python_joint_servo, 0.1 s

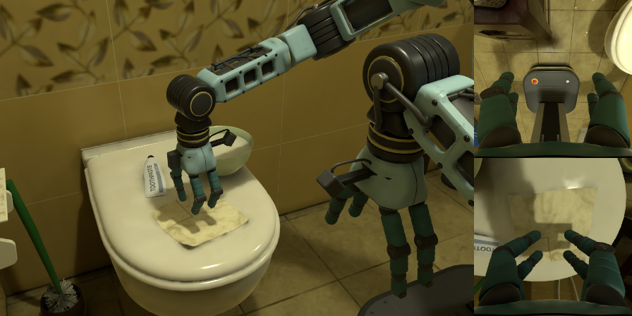R joints 17 53 -29 84 55 -80 -89, 443 -408 54, 0 0 -100, -18 98 0, 34, tips 18 -25 131, 19 25 131, -19 25 131, -19 -25 131. L joints 50 12 -65 111 56 -115 173, 348 -12 232, 0 0 -100, 0 -100 0, 112, tips 19 66 131, 19 -66 131, -19 -66 131, -19 66 131. Torso joints 443. Camera 677 314 629, -34 -77 -54, -91 41 0
right.servo_j([0.299, 0.924, -0.500, 1.466, 0.964, -1.400, -1.545])
right.gripper.move(0.034)
right.move_thumb(0.018, -0.025, 0.131)
right.move_index(0.019, 0.025, 0.131)
right.move_middle(-0.019, 0.025, 0.131)
right.move_ring(-0.019, -0.025, 0.131)
left.servo_j([0.878, 0.202, -1.127, 1.941, 0.977, -2.010, 3.014])
left.gripper.move(0.112)
left.move_thumb(0.019, 0.066, 0.131)
left.move_index(0.019, -0.066, 0.131)
left.move_middle(-0.019, -0.066, 0.131)
left.move_ring(-0.019, 0.066, 0.131)
torso.move(0.443)

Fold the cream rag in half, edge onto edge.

right.servo_j([0.299, 0.893, -0.527, 1.393, 0.947, -1.344, -1.623])
right.move_thumb(0.018, -0.025, 0.132)
right.move_ring(-0.019, -0.025, 0.132)
